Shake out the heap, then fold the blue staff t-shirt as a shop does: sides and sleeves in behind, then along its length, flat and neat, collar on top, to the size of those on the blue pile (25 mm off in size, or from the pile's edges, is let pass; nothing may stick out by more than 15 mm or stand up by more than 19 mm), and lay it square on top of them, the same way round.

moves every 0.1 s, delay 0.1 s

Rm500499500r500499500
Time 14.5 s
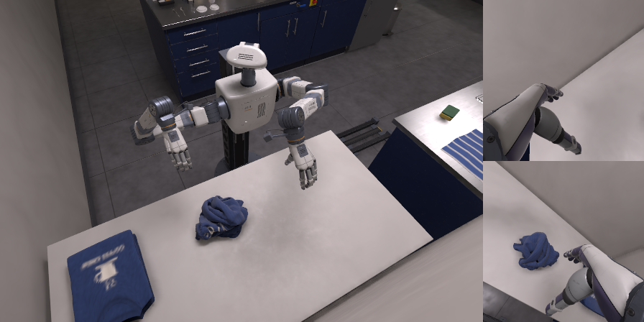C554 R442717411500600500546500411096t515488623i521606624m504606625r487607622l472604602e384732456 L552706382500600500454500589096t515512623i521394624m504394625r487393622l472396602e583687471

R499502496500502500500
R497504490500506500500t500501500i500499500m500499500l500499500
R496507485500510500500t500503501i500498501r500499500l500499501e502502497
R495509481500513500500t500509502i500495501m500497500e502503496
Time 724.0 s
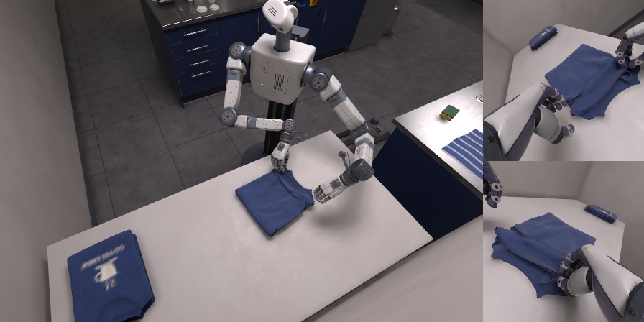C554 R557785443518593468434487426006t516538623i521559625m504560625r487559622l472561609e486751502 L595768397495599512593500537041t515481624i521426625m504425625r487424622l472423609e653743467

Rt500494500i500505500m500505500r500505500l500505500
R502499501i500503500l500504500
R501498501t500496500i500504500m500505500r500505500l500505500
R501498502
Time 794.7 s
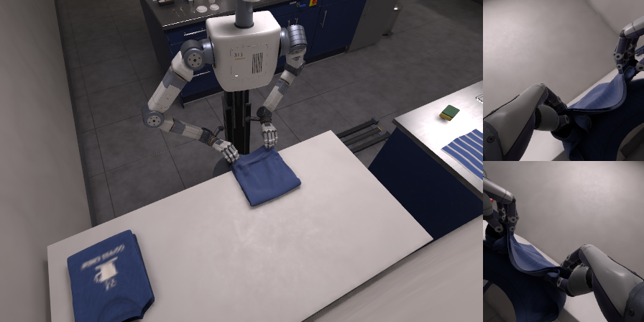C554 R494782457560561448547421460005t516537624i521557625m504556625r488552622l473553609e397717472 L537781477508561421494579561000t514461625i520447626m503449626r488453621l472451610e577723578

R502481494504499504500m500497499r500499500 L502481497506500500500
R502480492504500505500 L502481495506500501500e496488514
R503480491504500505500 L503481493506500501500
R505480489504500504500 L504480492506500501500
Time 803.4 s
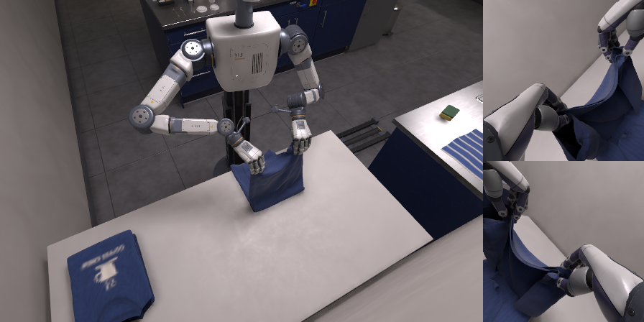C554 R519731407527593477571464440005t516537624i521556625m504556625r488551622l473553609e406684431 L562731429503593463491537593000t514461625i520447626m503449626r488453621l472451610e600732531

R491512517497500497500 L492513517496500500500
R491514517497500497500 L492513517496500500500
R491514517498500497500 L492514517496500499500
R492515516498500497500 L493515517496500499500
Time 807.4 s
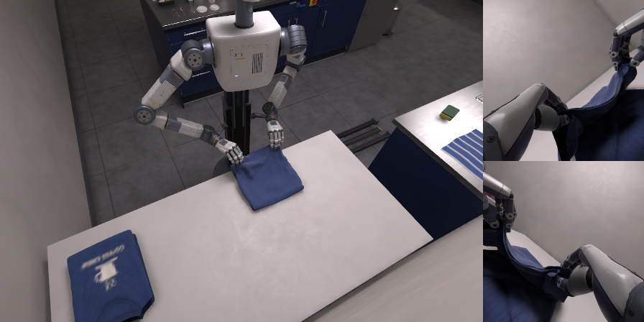C554 R499769445556568452552427456004t516537624i521557626m504557625r488551622l473553609e390710470 L542769468507568427494573568000t514461625i520447626m503449626r488453621l472451610e578719582

R497505509498500498500 L495505508497500500500
L497502504498500500500
hold
hold
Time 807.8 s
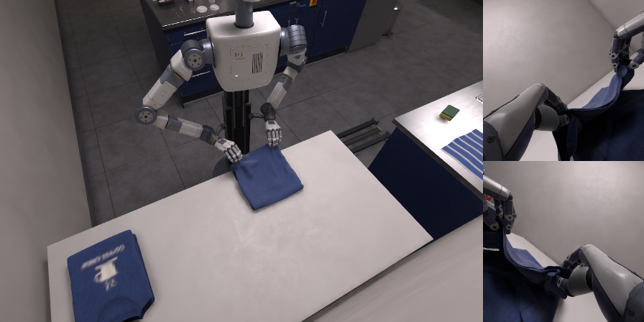C554 R498771449558565450549424458004t516538624i521557626m504557625r488551622l473553609e391711472 L540771471507564424494577564000t514461625i520447626m503449626r488453621l472451610e580719581

hold
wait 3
R499501500 L497500498
R498501499500499500500 L494499496500501500500
R497501499 L491499494
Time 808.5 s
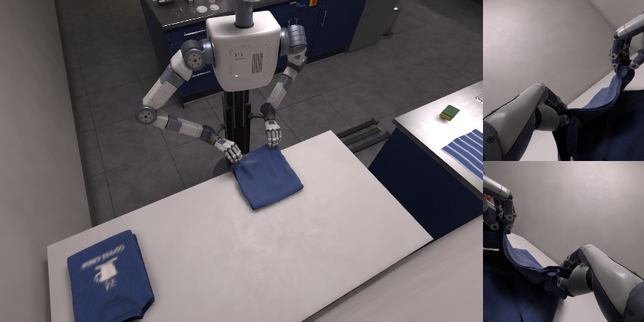C554 R498771449558565450549424458004t516538624i521557626m504557625r488551622l473553609e391711472 L540771470507564424494577564000t514461625i520447626m503449626r488453621l472451610e579720581

R497501499 L490499494500501500500
R498502500500499499500 L490499493500501500500e490505498
R498502499 L489499493
R498502499500499500500 L489499493500501500500
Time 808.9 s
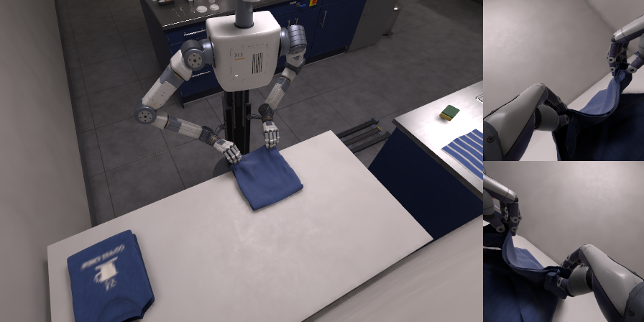C554 R497772448559565451550424459004t516538624i521557626m504557625r488551622l473553609e391711472 L536771468506564424495577564000t514461625i520447626m503449626r488453621l472451610e577722580

R498502499500499500500 L489499493500502500500
R499503500500498500500 L490499493
R499503500 L490500494500502500500
R499503500499499500500 L491500494
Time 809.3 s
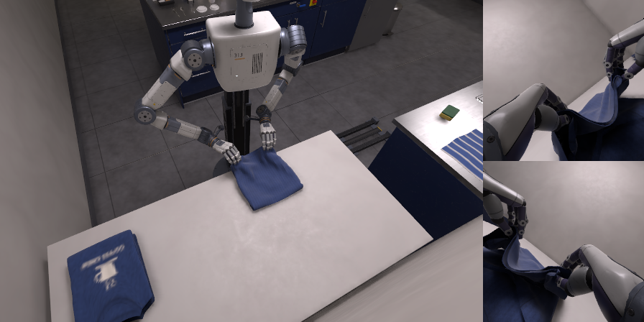C554 R496773448560564452550423459004t516538624i521557626m504557625r488551622l473553609e390710471 L532770465505564424496577564000t514461625i520447626m503449626r488453621l472451610e573724578

R499503500499500499500 L492499495500502500500
R500504500 L494499496
R500504501 L495500497500502500500
R500504501
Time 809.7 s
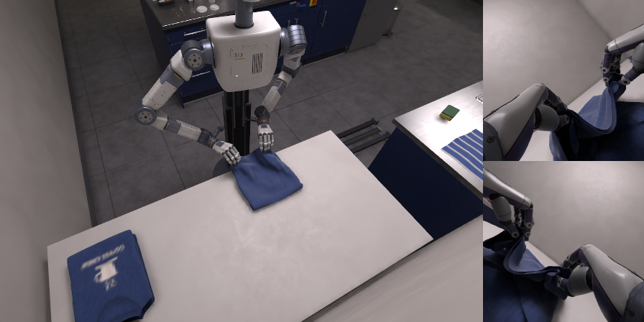C554 R496774448561564452550423460004t516538624i521557626m504557625r488551622l473553609e391711471 L529770463503564423498577564000t514461625i520447626m503449626r488453621l472451610e572725577

R500503500499500499500 L499501499
R500503500 L499503500
R500504500 L499506500499501500500
R500504501 L500508501
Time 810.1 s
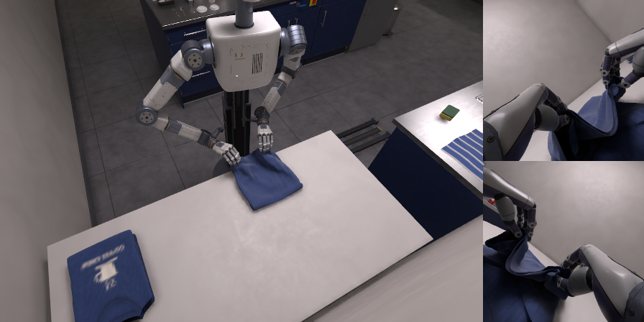C554 R496775448561563451549422461004t516538624i521557626m504557625r488551622l473553609e392712471 L528771462502564423498577564000t514461625i520447626m503449626r488453621l472451610e572726576

R500504501 L501510501498500500500
R500504500499500499500 L500511501
R500503500 L499511501
R499503500 L499510500499500500500
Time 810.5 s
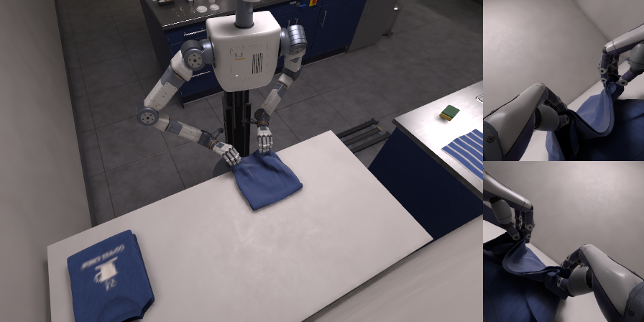C554 R496777448561562451549422461004t516538624i521557626m504557625r488551622l473553609e393713471 L528774463502563422499578563000t514461625i520447626m503449626r488453621l472451610e574727573

L499508501e498502497
R500502500 L500505500e497501499
hold
hold
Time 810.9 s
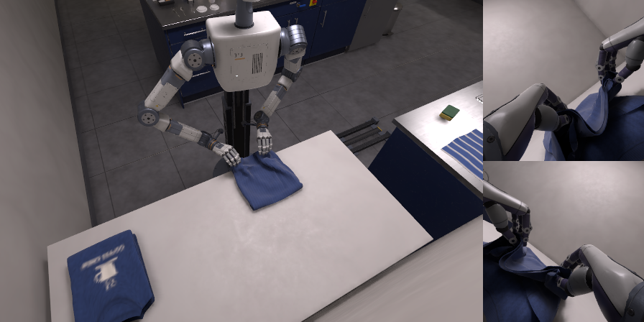C554 R496778448562562451548421462004t516538624i521557626m504557625r488551622l473553609e393713471 L527778463502562421499579562000t514461625i520447626m503449626r488453621l472451610e573728572

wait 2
R500501500 L501502501
R500501501 L501504502
R501502501 L502505502499499500500
R501503501500501499500 L503505502
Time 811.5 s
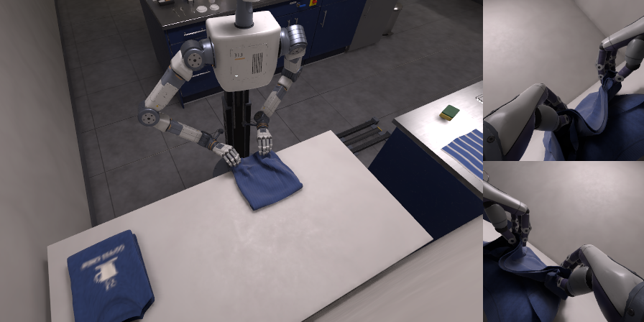C554 R496778448562562451548421462004t516538624i521557626m504557625r488551622l473553609e393714471 L528778463502562421499579562000t514461625i520447626m503449626r488453621l472451610e573728571

R501503501 L504506502499499501500
R501502502 L504506503499499501500
R501502502499500500500 L504505504499499500500
R501503502 L504505505499499500500
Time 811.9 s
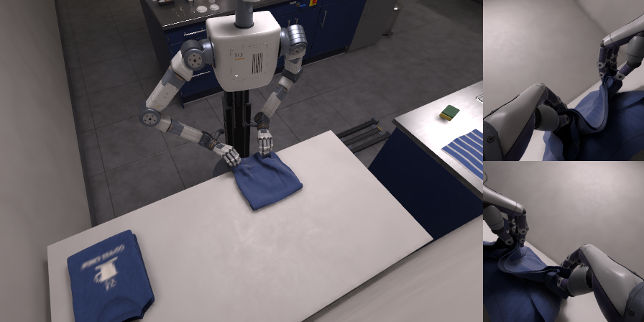C554 R496779449562561450547421461004t516538624i521557626m504557625r488551622l473553609e394715472 L529781464503561420497580560000t514461625i520447626m503449626r488453621l472451610e574729570

R501504501499501499500 L506504505499499500500
R501504501 L507503505499499500500
R501504502499501499500e504503498 L507503506499499500500
R501503502 L507503506498498500500
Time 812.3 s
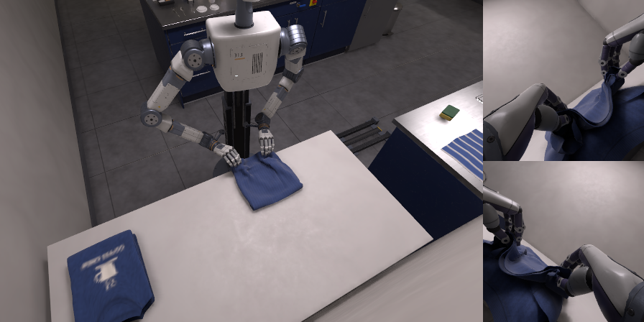C554 R497781449562560449546420462004t516538624i521557626m504557625r488551622l473553609e396716473 L531782466504559420496580559000t514461625i520447626m503449626r488453621l472451610e575728570

R501503502499501499500 L507503506
R500503501 L507503506
R500503501499500499500 L507503506499499500500
R501503501499500499500 L507502506
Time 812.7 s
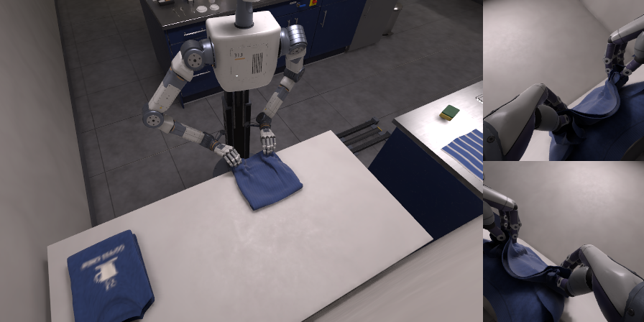C554 R497782450562559448545419462004t516538624i521557626m504557625r488551622l473553609e397717472 L534783468505558419496581558000t514461625i520447626m503449626r488453621l472451610e577728571

R501503502 L507502506499499500500
R501503502500501499500 L507502506
R500503502 L506501506
R500503501499500499500 L506501505499499499500
